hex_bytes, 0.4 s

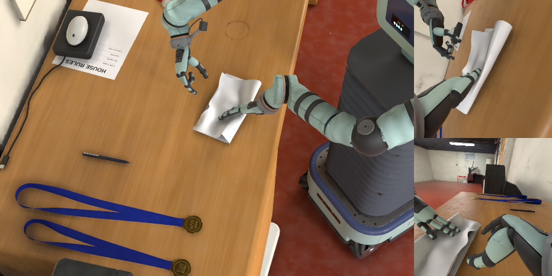R -111 1440 999, 56 76 -32, -50 0 -87, 33, tips 13 8 105, 13 71 105, 5 37 62. L 31 1500 879, -5 94 -34, 91 -9 -40, 25, tips 47 -87 63, 22 -120 81, 4 -129 86. Camera 2253, -5 87 49, 100 6 0

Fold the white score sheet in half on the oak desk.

88F8FB88480F6D37C4AC77FF8277F98017C1800800800800800800800800800800B13800800800800800800800800800
